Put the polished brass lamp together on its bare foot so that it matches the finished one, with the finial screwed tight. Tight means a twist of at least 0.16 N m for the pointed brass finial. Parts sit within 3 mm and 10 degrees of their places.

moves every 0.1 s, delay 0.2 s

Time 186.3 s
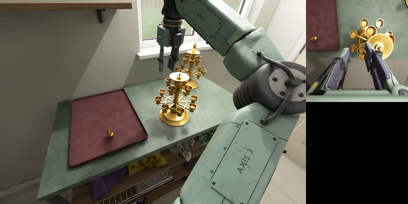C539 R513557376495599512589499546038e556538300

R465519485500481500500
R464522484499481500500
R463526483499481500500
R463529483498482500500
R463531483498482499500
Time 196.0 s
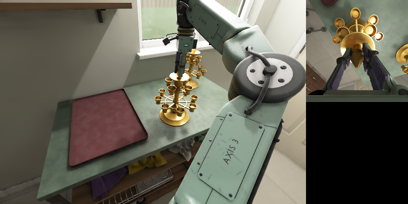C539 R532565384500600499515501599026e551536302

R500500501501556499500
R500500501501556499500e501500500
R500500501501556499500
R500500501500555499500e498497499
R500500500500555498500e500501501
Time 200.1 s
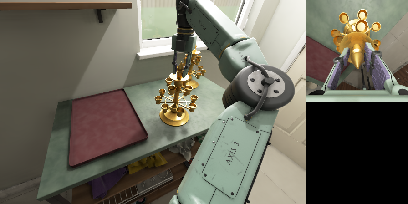C539 R532565384501600500591499460036e553543306

R500500500500447500500e500500500
R499500500500447500500
R500500499499448500500e500499499
R500500500499448500500
R500500500500449500500e500499500
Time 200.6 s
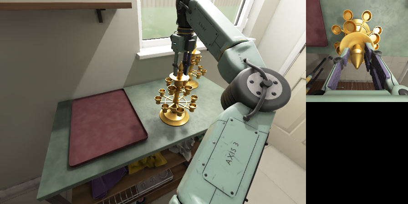C539 R532565384500600500585500553036e554544307

R500500500500447501500
R500500500500448500500e500499499
R500500500500448500500
R500500500499448500500e499498500
R500500500499447500500
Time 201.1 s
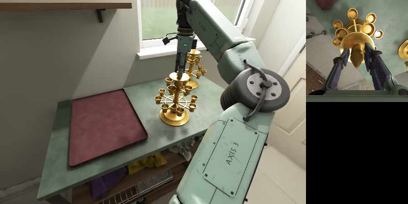C539 R532565384500600500505500600036e553544307

R500500500500447500500e500499500
R500500500500449501500
R500499500499448501500e499499499
R500500500499448500500
R500500500500447500500e500498499
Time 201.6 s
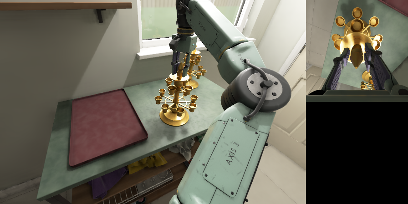C539 R532565384500600500420500561036e554544307

R500500500500459500500
R500500500500480500500
hold
hold
hold
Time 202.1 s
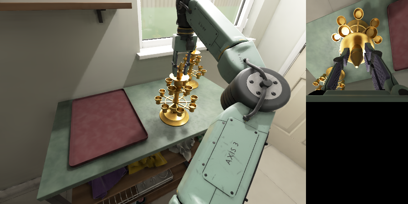C539 R532565384500600499401500490036e553544307

R500500500500500500479
hold
hold
hold
hold
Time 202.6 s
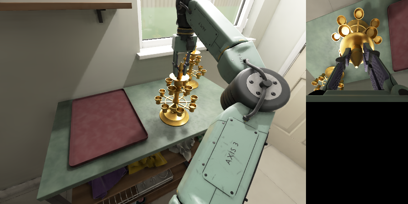C539 R532565384500600499401500489027e553544307

hold
R499500500500512500500
R499500500500534500500
R499500500501551500500
R499500500501556500500
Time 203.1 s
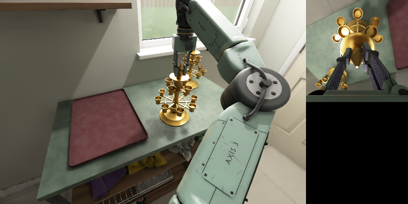C539 R532565384501600499400501502026e553544307

R499500500501556500500
R499500500501558500500
R499500501501557500500e497490495
R499500501501556500500
R499500501501556500500
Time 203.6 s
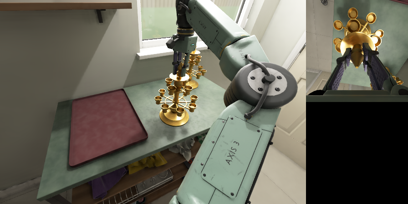C539 R532565384501600499450501587026e553541305

R499500501501556500500
R499500501501557500500
R499500501501557499500e499496498
R499500501501556499500
R500500501501557499500e499497498
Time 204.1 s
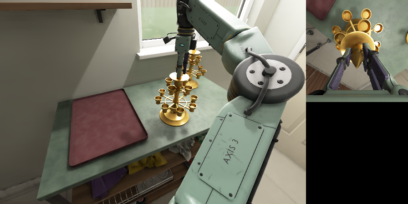C539 R532565384500600499548501588026e551536303

R500500501501557499500e501501500
R500500501501556498500
R500500501501557498500e500498499
R500500501501556498500e501501500
R500500501501556498500
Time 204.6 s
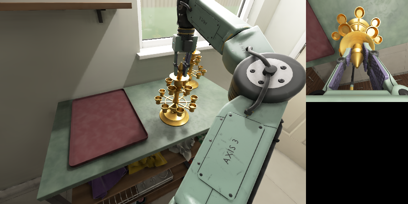C539 R532565384499600499600501503026e551536302

R500500501500556498500e499501501
R501500501500557498500
R501500501500556499500e499500501
R501500501500556499500e499502502
R500500500499556499500
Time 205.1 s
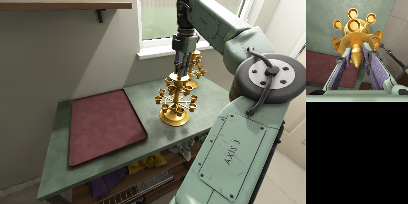C539 R531565384499600500553500415026e552536302

R500500500499556499500e498500502
R500500500499556499500
R500500500500557500500e498497500
R500500500500556500500
R500500500500543500500e498498500
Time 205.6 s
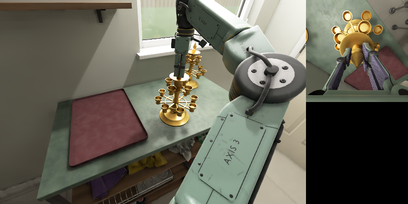C539 R532565384500600500454500411026e551536302

R500500500500521500500
hold
hold
R500500500500500500515
R500500500500500500510
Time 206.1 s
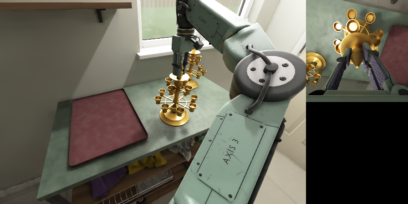C539 R532565384501600500417500444026e551534301

hold
hold
R500500500500496501500
R500500500499477501500
R500500500499457500500
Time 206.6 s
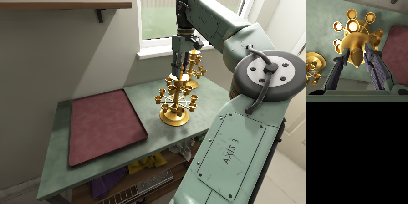C539 R532565384501600500417500444036e551534301

R500500500500446500500
R500500500500444500500
R500500500500445500500
R499500500500444500500
R500500500500444500500
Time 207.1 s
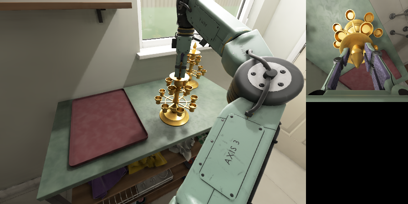C539 R532565384500600500486500401036e552538303

R500500500499444500500
R500500500499445500500
R499500500500444500500
R500500500500444500500
R501500500499443500500
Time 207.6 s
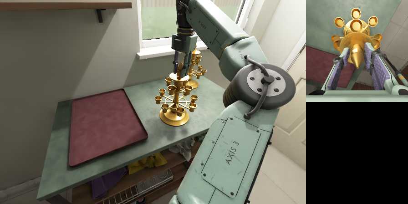C539 R532565384500600500578499437036e553541305

R500501500499443501500
R500500500500444501500e501502501
R500500500500444500500
R500500500500444500500e500499500
R499501500499443500500
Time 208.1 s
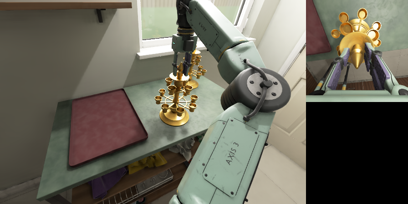C539 R532565384500600500594500535036e554544307

R500500500500444500500e500499500
R500500500500445501500
R500500500500445500500e500498499
R500500500499444500500
R500499500499444500500e499498500
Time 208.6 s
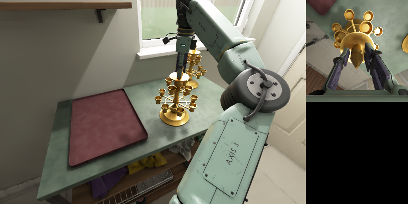C539 R532565384500600500517500599036e554545307

R500500500500444501500
R500500500500443500500e501499499
R501501500500443500500
R500500500500445500500e499499500
R500500500499445500500
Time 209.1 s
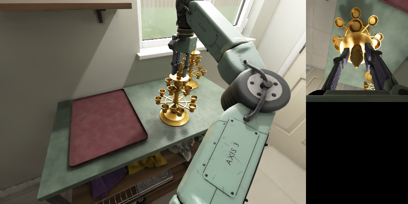C539 R532565384500600500423500564036e554545307

R500499500499448500500e498498500
R500500500500468500500
R500500500500487500500
hold
hold
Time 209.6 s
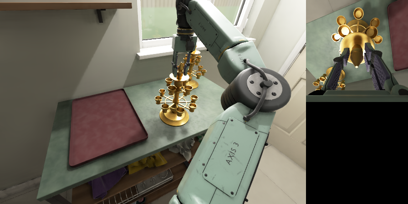C539 R532565384500600500401500490036e554544307

R500500500500501500479
hold
hold
hold
hold
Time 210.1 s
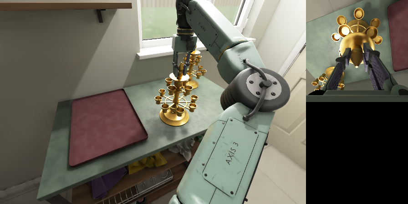C539 R532565384500600499401500489027e553544307

hold
R500500500500504500500
R500500500500523500500
R500500500500544500500
R500500500501553499500
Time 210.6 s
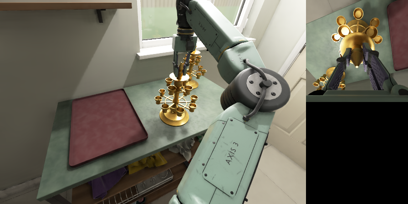C539 R532565384500600499400500496026e553544307

R500500500501555499500
R500500500500555499500
R499500500500556499500
R499500500500555499500
R499500500500555499500e496489496
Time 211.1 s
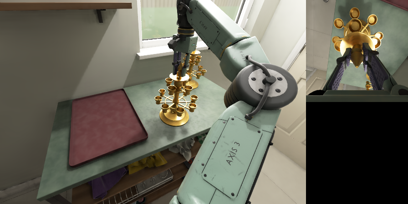C539 R532565384500600500442500581026e553541305

R499500501500556500500
R499500501500557500500
R499500501500556500500
R499500501500557500500e498499500
R499500501500556500500
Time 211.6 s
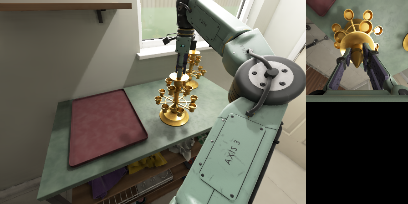C539 R532565384500600500540500592026e552537303

R499500501500555500500e499501501
R500500501500556500500e500502502
R500500501501555500500
R500500501501556500500e501501501
R500500501500556500500
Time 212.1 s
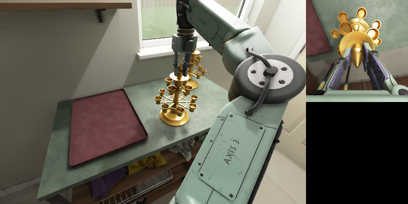C539 R532565384500600499599500512026e551536302

R500500501500557500500e499499500
R500500501501557499500e501502501
R500500501501557499500
R500500501501557500500e500500500
R500500501500556500500e500501501
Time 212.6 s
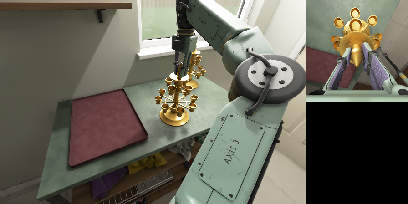C539 R532565384500600500561499421026e552536302

R500500501500556499500
R500500501501555499500e501500500
R500500500501555499500
R500500500501557500500
R500500500501552499500e498495497
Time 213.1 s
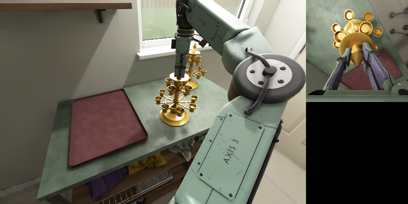C539 R532566384500600499463499407026e551536302

R500500500501533499500
R500500500501513499500
hold
hold
R500500500500500499515
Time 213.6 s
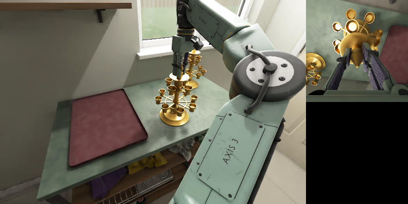C539 R532565384500600499417499445026e551535302

R500500500500500499510
hold
R500500500501500500500
R500500500501496500500
R500500500500477500500
R500500500500457500500
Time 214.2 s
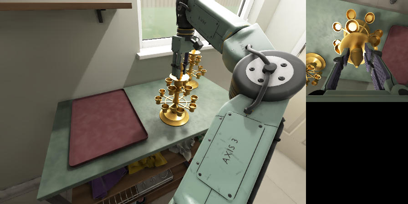C539 R532566384500600499417500445036e551534301

R500501500499446500500
R501500500499445500500
R500500501500444501500
R500500500500444501500
R500501500500443500500
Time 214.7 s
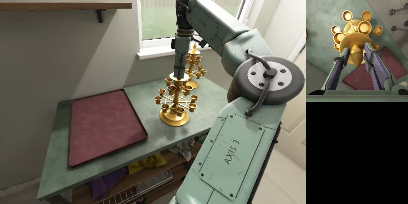C539 R532566384500600499476499403036e552538303

R499500500500443500500
R500500500499443500500
R500500500499445500500
R500500500500444500500
R500500500500445500500
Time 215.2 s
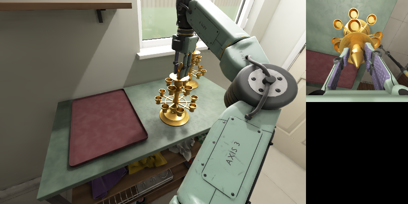C539 R532565384500600500571500430036e553542305

R500500500500444500500
R500500500499444501500
R500501500499445500500e500501501
R500501500500443500500
R500499500500443500500e500498499
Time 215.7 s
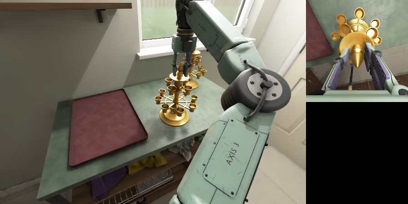C539 R532565384500600500597500524036e554545307

R500500500499443501500
R500500500499444501500e499499499
R500500500500444500500
R500499500500443500500e500499498
R500500500500445500500
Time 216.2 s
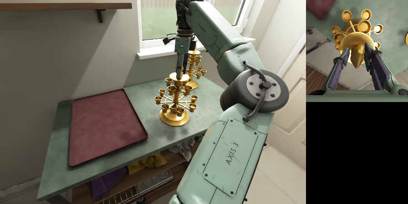C539 R532566384500600499528501596036e554545307

R500500500500444500500e500499500
R500501500499445500500
R500500500499444500500e499499500
R500500500499444501500
R500499500500443501500e500498499
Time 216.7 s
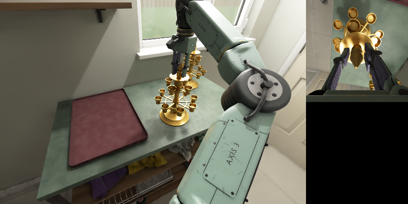C539 R532565384501600500431501573036e554545307

R500500500500447500500
R500500500500468500500
R500501500500487500500
hold
hold
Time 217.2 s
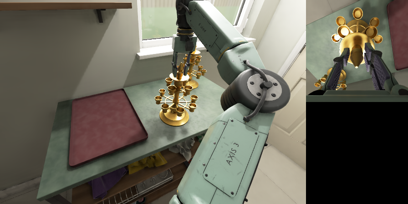C539 R532565384500600500400500491036e554545307

R500499500500500500479
hold
hold
hold
hold
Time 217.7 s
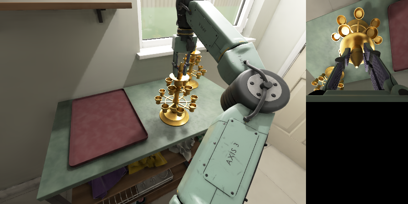C539 R532565384500600500401500489028e554545307

hold
R499500500500504500500
R499500500500523500500
R499500500500544500500e499492496
R499500500500555500500
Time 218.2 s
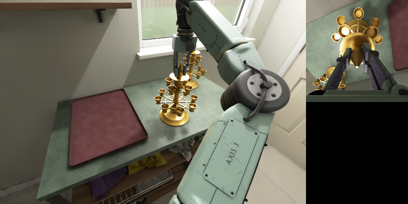C539 R532565384501600500400501502026e554545307

R499500500500556500500
R499500500501556500500
R499500501501556500500
R499500501501556500500
R499500501501557500500
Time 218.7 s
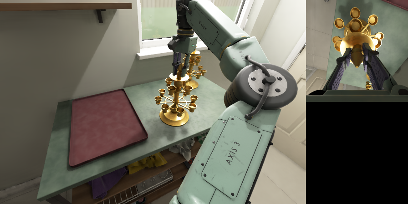C539 R532566384500600499441501580026e553541305

R499500501501556500500
R499500501501556499500
R499500501501557499500
R500501501501555499500e498496498
R500501501501556499500
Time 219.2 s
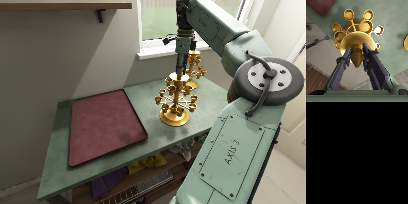C539 R532566384500600499540501592026e552538303

R500500501501557499500e499498498
R500501501501555499500e502502500
R500500501501556499500
R500500501501557499500e500499500
R500501501501556498500e501501500
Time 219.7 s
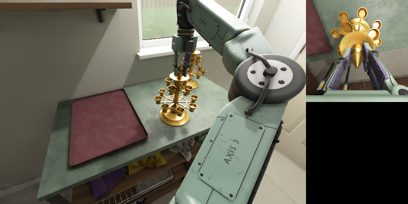C539 R532566384499600499599501513026e551536302

R500500501500555498500
R500500501500556499500e499500501
R501500501500557499500
R500500500500556499500e499498500
R500500500500557499500e500501501
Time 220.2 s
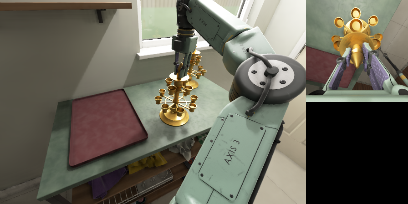C539 R531566384499600500554500416026e552536302

R500500500500555499500
R500500500500556500500e500503502
R500500500500556500500
R500500500500557500500
R500501500500551500500
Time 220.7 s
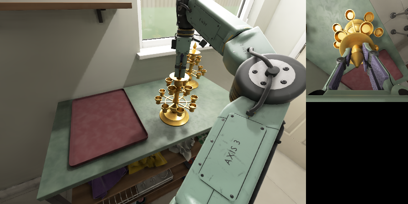C539 R532566384500600500464500407026e552536302

R500500500500532500500e499498500
R500500500499513500500
hold
hold
R500500500500500501514
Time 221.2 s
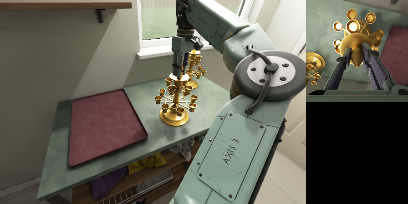C539 R532566384501600500417500444026e551534301

R500500500500500501510
hold
hold
R500500500500496500500
R500500500500478500500
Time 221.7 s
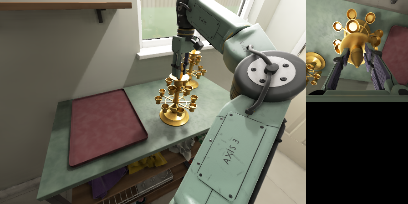C539 R532566384500600500417500444036e551535301

R500500500500459500500
R500501500499448500500
R500501500499446500500
R499500500500448500500
R500500500500447500500
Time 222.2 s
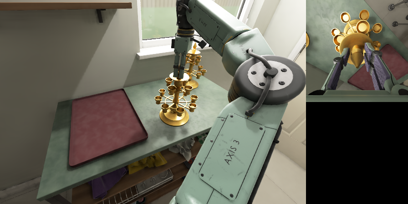C539 R532566384500600499474499403036e552538303

R500500500500447500500
R500500500499446501500
R500500500499447500500
R500501500500447500500
R500500500500447500500
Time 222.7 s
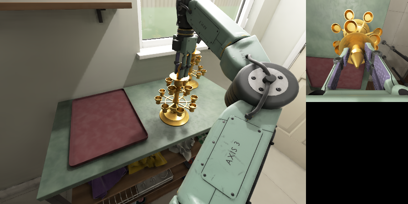C539 R532566384500600499566499425036e553541305

R500500500500446501500
R499500501500447500500
R500500500500447500500
R500500500499448500500
R500500500499448500500e499500501
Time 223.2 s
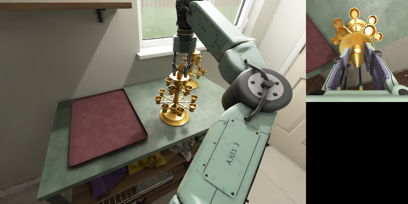C539 R531566384500600500600500504036e554544306

R500500500500447500500
R500500499500446500500e501498499
R500500500499447500500
R500500500499447500500e499499500
R500500500500447501500
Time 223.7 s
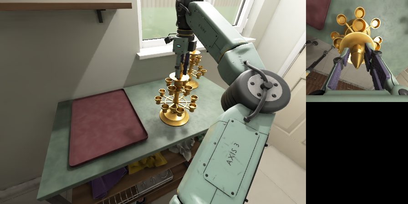C539 R532566384501600500543500590036e554545307

R500500500500447501500e500499499
R500500500500447500500
R500500500500447500500e500499500
R500500500499447500500
R501500500499451500500e499499500
